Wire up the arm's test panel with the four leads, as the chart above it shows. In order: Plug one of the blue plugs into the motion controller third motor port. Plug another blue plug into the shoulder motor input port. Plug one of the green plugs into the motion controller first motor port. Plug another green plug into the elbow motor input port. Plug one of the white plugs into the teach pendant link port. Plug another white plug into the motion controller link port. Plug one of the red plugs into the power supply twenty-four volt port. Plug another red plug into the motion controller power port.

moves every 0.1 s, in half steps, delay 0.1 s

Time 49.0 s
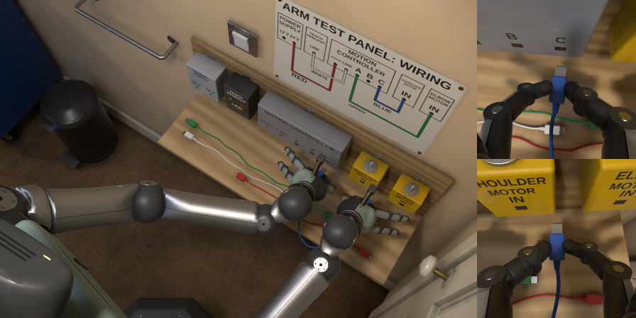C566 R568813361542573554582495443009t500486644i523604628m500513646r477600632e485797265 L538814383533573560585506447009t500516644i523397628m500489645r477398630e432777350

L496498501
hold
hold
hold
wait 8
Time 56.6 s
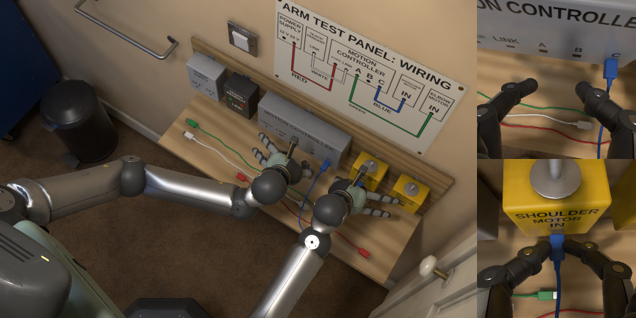C566 R564813373543573553581494442009t500486643i523604628m500513646r477600632e489793269 L522804390529573562588505452038t500529645i523398629m500473647r477398629e421776366

hold
R503500506
R505500509
R506500511
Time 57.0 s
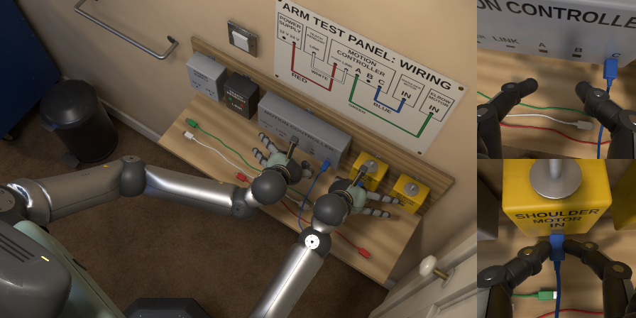C566 R564813373543573553581494442009t500487643i523604628m500513646r477600632e489793270 L522804390529573562588505452038t500529645i523398629m500473647r477398629e421776366

R506500513
R508502515
R508502515
R506502511
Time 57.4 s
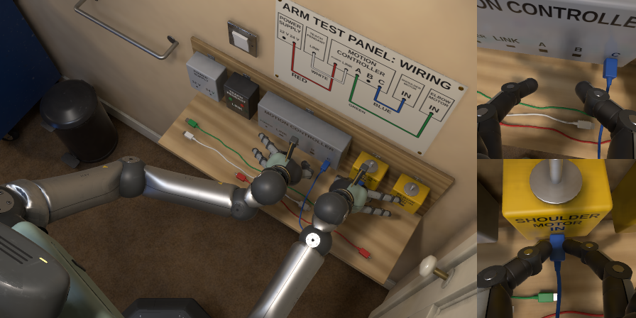C566 R565813374543573553581494442009t500487643i523604628m500513646r477600632e490792271 L522804389529573562588505452038t500529645i523398629m500473647r477398629e421776366

R503500508
R498498502
R496498499
R495496497
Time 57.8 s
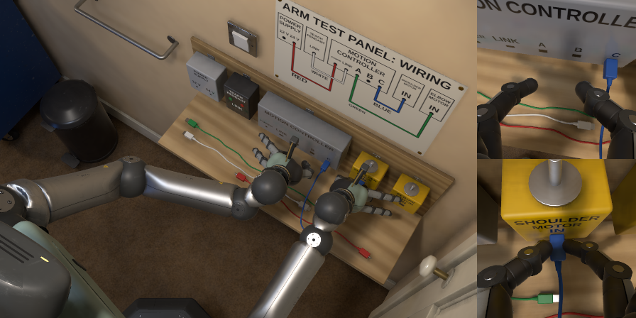C566 R565813374543573553582494442009t500487643i523604628m500514646r477600632e490792271 L522804390529573562588505452038t500529645i523398629m500473647r477398629e421776366

hold
hold
Rt500523488m500462476r500504496
R496496501t500512495m500480491r500503498
R498496500t500500499m500499500r500501500
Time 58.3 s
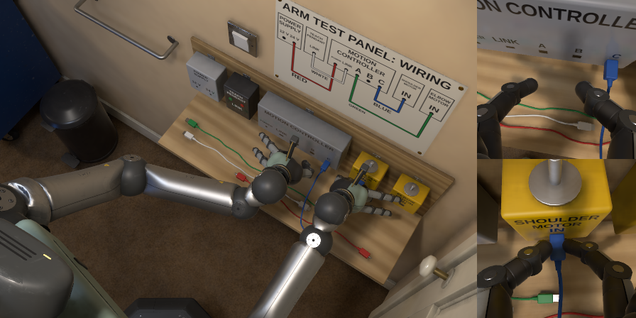C566 R565813374543573553582494442009t500487643i523604628m500514646r477600632e490793270 L522804390529573562588505452038t500529645i523398629m500473647r477398629e421776367

Rt500499500m500501500
R498496500r500499501
R495490495t500499500
R490482487t500499500m500500499
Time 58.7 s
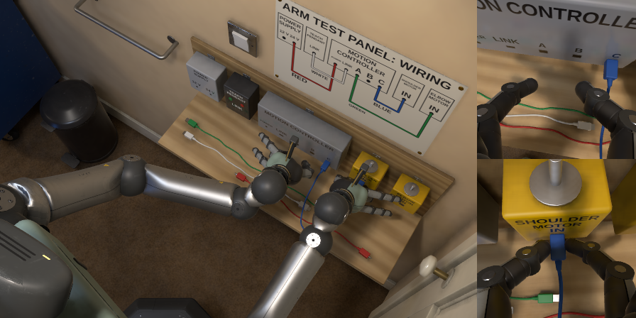C566 R565813374543573553582494442014t500485643i523604628m500516647r477600632e490793270 L522804390529573562588505452038t500529645i523398629m500473647r477398629e421776367

R480474477498502500500t500494500m500505499 L488500502500498500500
R471470468498504500500t500490501i500499500m500509500r500502499 L473502510500496500500
R464478461498508502500t500488501i500499501m500510500r500502498 L447504524500490498500
R460490461498512502500m500507501 L422506536502484498500
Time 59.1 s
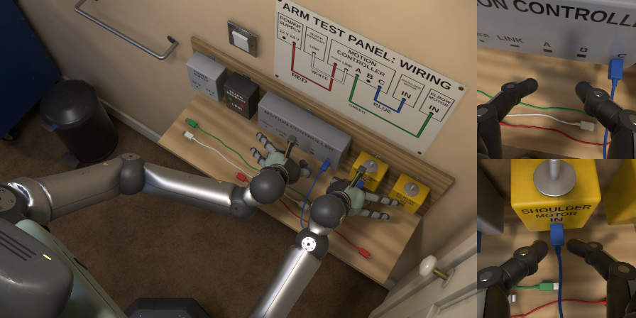C566 R561808370544573552581494441021t500481644i523603628m500519646r477600632e488795267 L520805391528573562588505454038t500529645i523398629m500473647r477398629e420776368

R456502462497514505500t500494501r500502498 L410508546502482500500
R456508462497516505500r500503497 L404510549502480500500
R456508462497516505500m500501500 L402510547500480500500
R456508460497516505500r500504496 L402510547500480500500
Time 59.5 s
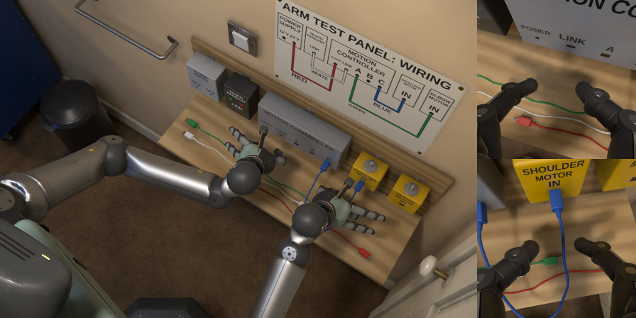C566 R552808361547575546574495433036t500473645i523603629m500526647r477600632e488798258 L501807400521572566594504466038t500529645i523398629m500473647r477398629e408773380

R458506460497516505500t500499500 L404510547502480500500
R458508462497516505500r500503498 L406510546502480500500
R458512462497516505500 L404512549502478500500
R458518462497518505500r500503497 L406516548500476500500
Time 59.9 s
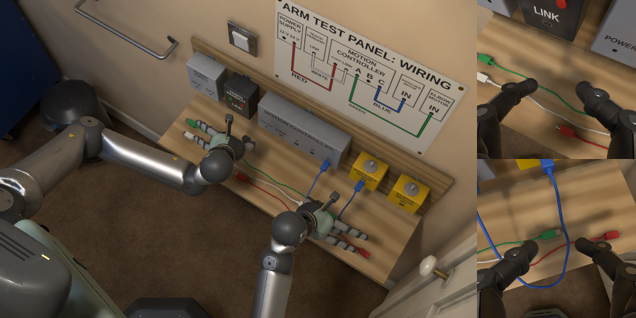C566 R543810352549578539566496425037t500472645i523603629m500527647r477600631e495797248 L480809411512571569598503480038t500529645i523398629m500473647r477398629e392768390

R458530462494520503500 L411522552500474500500
R460542463494522503500r500501499 L415528553500470500500
R462552463494524503500 L417532555500468500500
R464556465494524503500 L421536554500466502500
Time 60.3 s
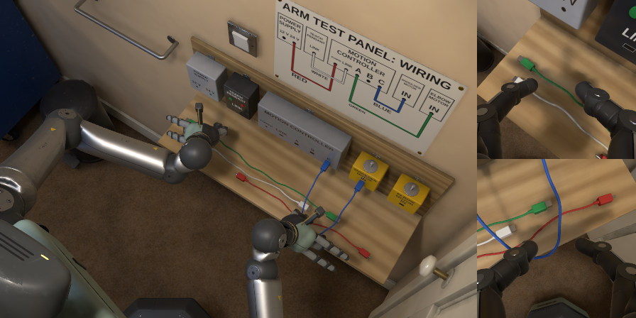C566 R534817344553580529553495416038t500471645i523603629m500527647r477603629e506791241 L460814423498571570600503500038t500529645i523398629m500473647r477398629e380766394

R472556476496526501500 L442540547500466500500
R482558488498528498500 L463544540498466500500
R499554506497528494500 L488546528496470501500
R512546525499528492500 L503542518496474499500
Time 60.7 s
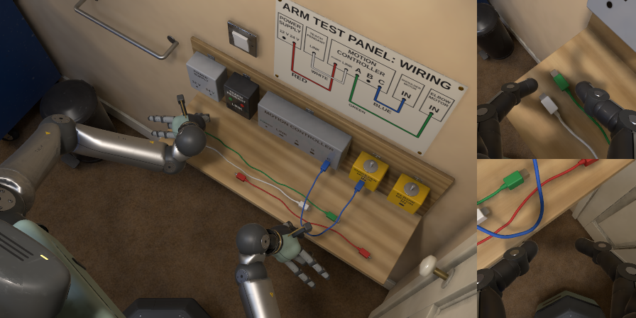C566 R528830339557580515535492407038t500471645i523603629m500527647r477603629e513785243 L446824434480572567597503525038t500529645i523398629m500473647r477398629e377770391

R525530545501522494500 L508536511498480498500
R533512556501516494500 L505526507500488500500
R537502561501512494500 L503518506502494500500
R542498565501510492500 L503514506502494500500
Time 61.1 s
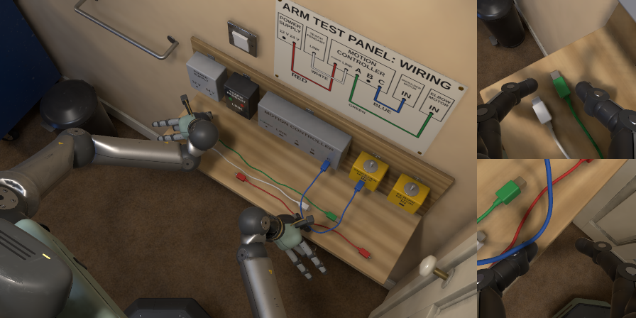C566 R534837347563577504518491402038t500471645i523603629m500527647r477603629e511784258 L447832437470573561592504540038t500529645i523398629m500473647r477398629e385776385

R542498563501510492500 L503516504500494500500
R539498559503510493500 L505514503500494500500
R529498544501508496500e467490562 L502510502
R518496528502504498500e471494547 L502504500
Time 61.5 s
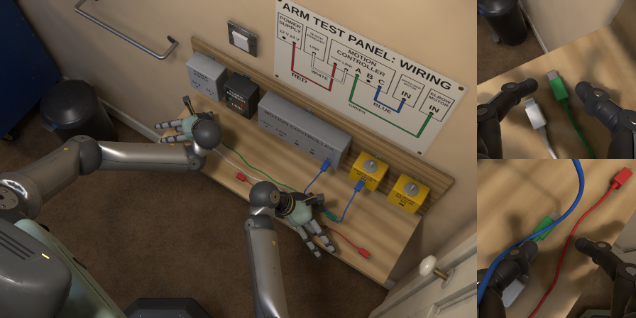C566 R543838362568574499509490401038t500471645i523603629m500527647r477603629e505782274 L447836439467573560590504544038t500529645i523398629m500473647r477398629e389779382

R506496511502502498500
L499498496
hold
L499496496500498500500
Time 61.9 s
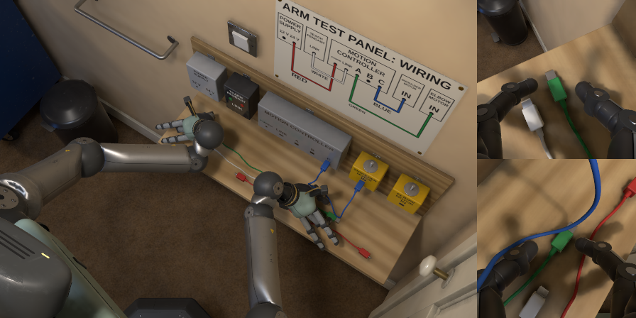C566 R545837366569573498507491401038t500471645i523603629m500527647r477603629e501781280 L448837439467573560589503545038t500529645i523398629m500473647r477398629e390780381

L500496498
hold
hold
hold
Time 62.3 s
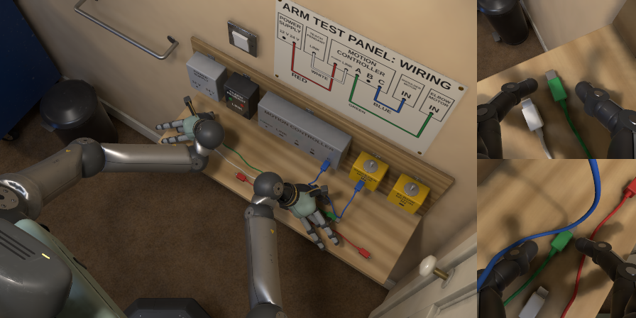C566 R545837366569573498507491401038t500471645i523603629m500527647r477603629e501781280 L448837439467573559589504545038t500529645i523398629m500473647r477398629e390780381

R501498496 L501496496
R503498493 L503496493
hold
hold
hold
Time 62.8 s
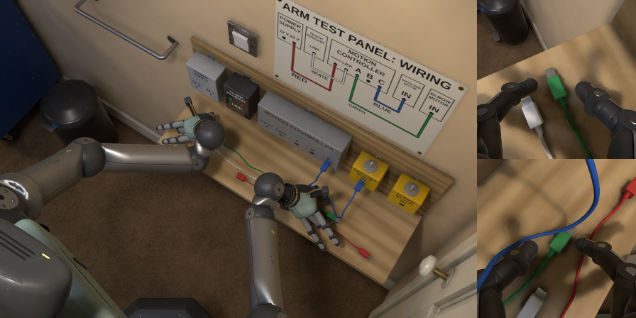C566 R546837365569573498507491401038t500471645i523603629m500527647r477603629e502781279 L448837438467573559589504545038t500529645i523398629m500473647r477398629e391780381

R504498499502508500500 L502500500500502500500
R508500501504516501500 L504502501500504502500
R510506502506518501500 L507510503500504502500
R510514502506516501500 L505518503
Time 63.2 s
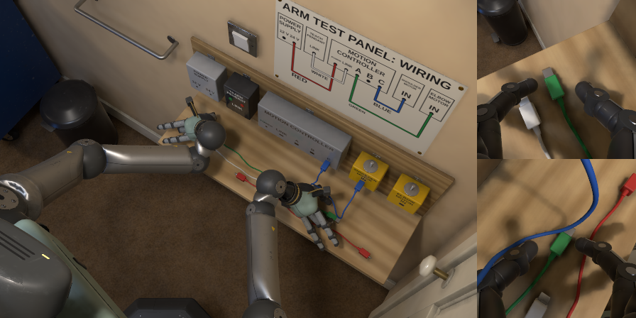C566 R547838366568573494499493400038t500471645i523603629m500527647r477603629e500780282 L449838439467573560590504544038t500529645i523398629m500473647r477398629e391780380

R504518499 L502520498500502500500
R499516496500502500500e476502518 L499516496
R497512496 L499510496
R500506498 L499506496
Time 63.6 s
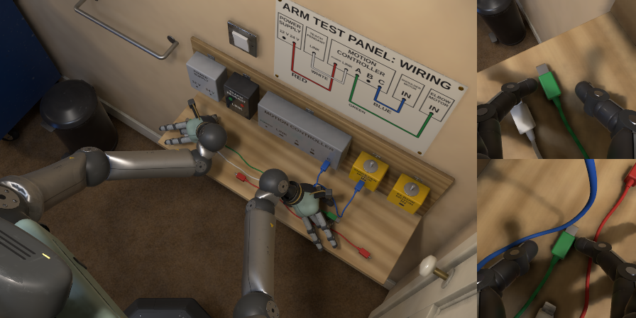C566 R548842366568573492494495400038t500471645i523603629m500527647r477603629e496780286 L450843439468573560590505543038t500529645i523398629m500473647r477398629e393783376

R500502498 L500502498
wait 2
Lt500501500
hold
R499498496t500503500m500496500 L498498498498500502500t500497500m500504500
R499496494t500505500m500495500 L495496497t500495500m500506499
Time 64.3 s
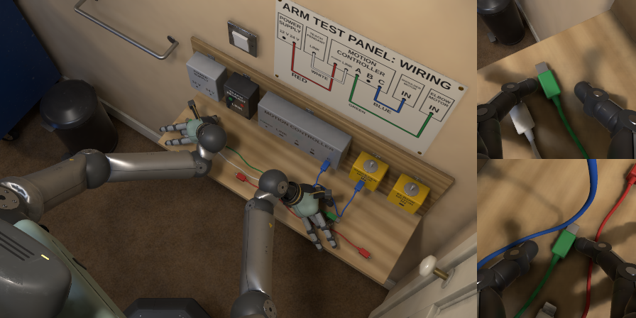C566 R548843366568573492494495400037t500472645i523603629m500527647r477603629e495781287 L450843440468573561590504543037t500528645i523398629m500473647r477398629e393784375

R501496492m500495500 L493494495
R499496492t500505500m500495500 L493494495t500495500m500506500
R499496492t500505500m500495500 L493496497t500495500
R499498492t500505500m500495500 L495496495t500495500m500504500
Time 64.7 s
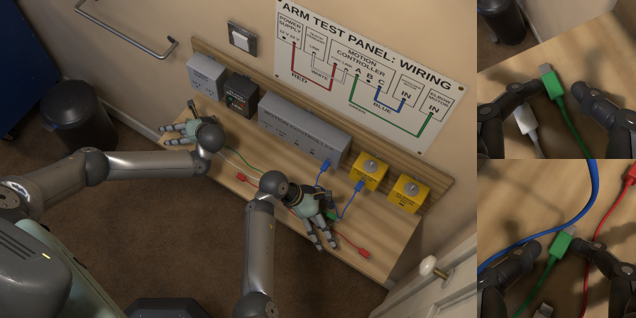C566 R548842365568573492494495400028t500476645i523603629m500522647r477603629e495781285 L449843439468573560590505543027t500524645i523398629m500479646r477398629e392784376

Rt500505500m500495500 Lt500495500m500505500
Rt500505500m500495500 Lt500495500m500505500
Rt500505500m500495500 L500498498t500495500m500505500
Rt500501500m500499500 Lt500499500m500501500
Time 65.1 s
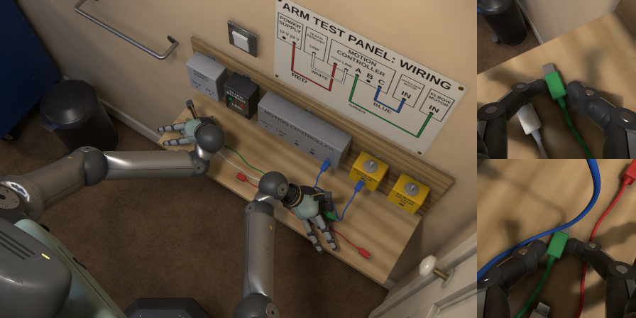C566 R548842364568573492494495400018t500481645i523603629m500517647r477603629e496781285 L448843439468573560590505543018t500519645i523398629m500483647r477398629e392784376

Rt500511496i500498501m500483493r500497502 Lt500491496i500502502m500516493r500502502
Rt500521490i500496504m500467482r500494505 Lt500481491i500505504m500531483r500505505
R500500498t500529485i500494505m500459473r500494505 Lt500473485i500506505m500540473r500506505
Ri500494505r500494505 L499498496i500506505m500537476r500506505
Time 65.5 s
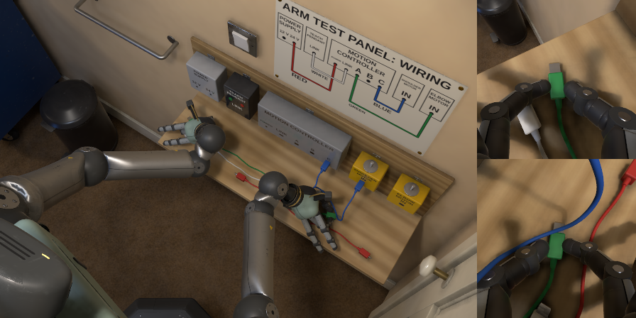C566 R548842364568573492494495400011t500484644i523601631m500513646r477600631e496781285 L448843439468573560590505543011t500516644i523399631m500487646r477399631e392784376

Ri500494505r500494505 Lt500474486i500506505m500537476r500506505
Rt500526486i500494505r500493505 L500498498t500475487i500506505r500506505
Ri500493505r500493504 L500498498i500507505r500507505
Rr500493504
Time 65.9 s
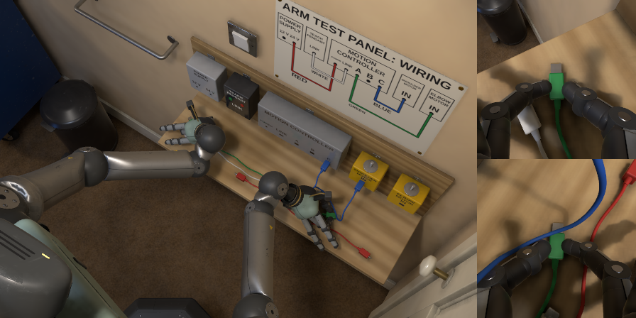C566 R548843365568573492494495400009t500485644i523595636m500513646r477593637e495781285 L448843439468573560590505543009t500515643i523406636m500488645r477406636e392784376

R499498496r500493504
Ri500497502r500493504 Li500503502r500503502
Ri500496502r500493504
Ri500502498r500502499
